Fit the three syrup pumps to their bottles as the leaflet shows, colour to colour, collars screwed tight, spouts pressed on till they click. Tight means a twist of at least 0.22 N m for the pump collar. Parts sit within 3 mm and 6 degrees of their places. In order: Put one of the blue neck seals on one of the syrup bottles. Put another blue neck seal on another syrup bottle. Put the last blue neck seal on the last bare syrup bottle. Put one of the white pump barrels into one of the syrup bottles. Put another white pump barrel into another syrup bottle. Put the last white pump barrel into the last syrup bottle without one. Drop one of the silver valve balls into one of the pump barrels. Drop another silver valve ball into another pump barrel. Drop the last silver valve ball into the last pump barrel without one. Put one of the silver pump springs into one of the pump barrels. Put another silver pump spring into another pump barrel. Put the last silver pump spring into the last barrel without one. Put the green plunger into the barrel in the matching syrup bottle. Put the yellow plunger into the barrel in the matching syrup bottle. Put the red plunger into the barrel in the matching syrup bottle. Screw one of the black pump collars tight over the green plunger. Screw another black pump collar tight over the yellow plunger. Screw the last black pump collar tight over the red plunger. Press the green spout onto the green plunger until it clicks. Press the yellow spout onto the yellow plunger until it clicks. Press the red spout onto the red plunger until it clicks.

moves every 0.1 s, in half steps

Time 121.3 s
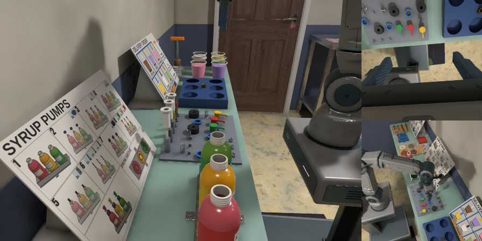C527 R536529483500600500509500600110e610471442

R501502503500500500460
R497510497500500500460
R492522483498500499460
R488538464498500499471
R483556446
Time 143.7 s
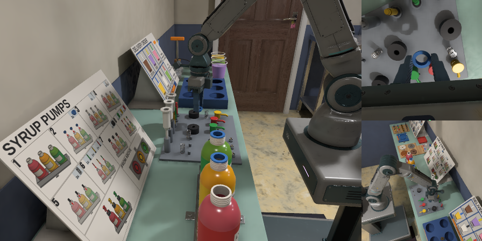C527 R516598469500600500536500593033e580481452

R501418428498500499500
R501432412
R501450399
R501464393
R501472388
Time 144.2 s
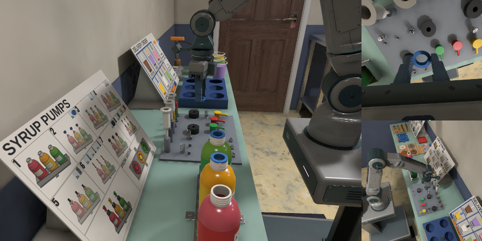C527 R516579445500600500536500593033e591475442

R501474388
R501474388
R502476386
R502476386
R501476388
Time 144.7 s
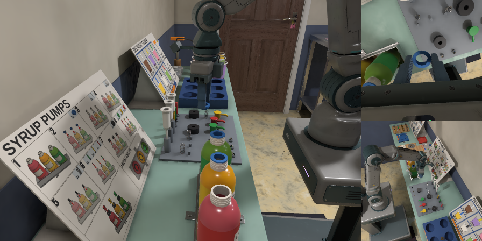C527 R517572415500600500536500593033e594474434

R501476388
R501476388
R502476386
R501476388
R503476389
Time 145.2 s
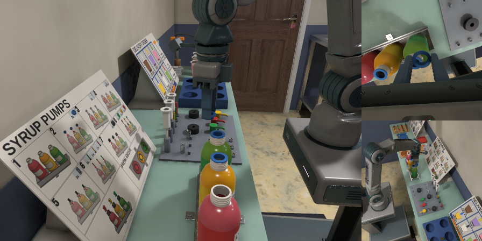C527 R517565386500600500536500593033e591475428

R503474389
R501474388
R501476388
R501476388
R503478389
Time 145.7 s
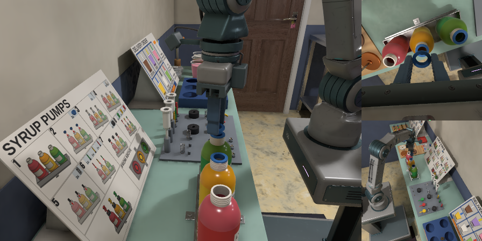C527 R517558357500600500536500593033e583480418

R502486400
R502500410
R502524435
R501548459
R499554482e462538458
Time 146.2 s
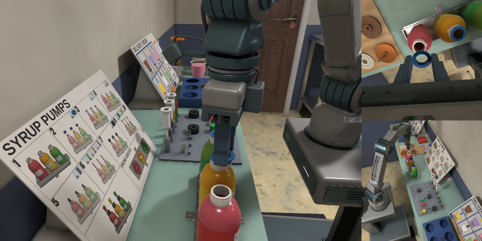C527 R518560336500600500536500593033e576487406

R500544496
R498526504
hold
hold
hold
R500512504
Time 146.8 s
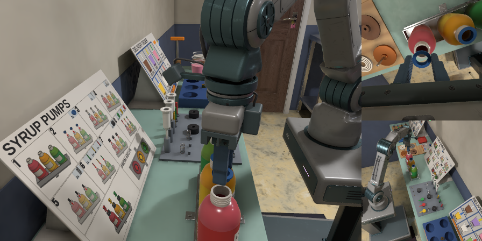C527 R517566335500600500536500593033e574488406

R502524505
R500532504
R500532504
R501526503
R501520503
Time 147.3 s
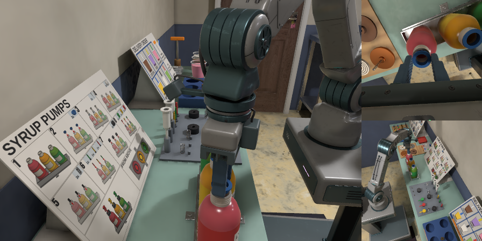C527 R517573335500600500536500593033e572489405

R500514504
R500512504500500500514
R500508504500500500511
hold
hold
